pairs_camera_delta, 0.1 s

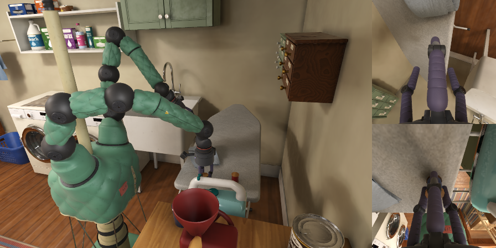R 84 242 998, 5 90 42, 31 39 -87, 31. L 18 -13 1266, 59 69 42, -79 61 12, 70. Camera 1544, -5 -91 -42

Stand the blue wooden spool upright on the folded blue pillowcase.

R: position x=-1 y=-6 z=-3 rotation rx=+0.0 ry=+0.1 rz=-0.1 grip=-9 | L: grip=+1
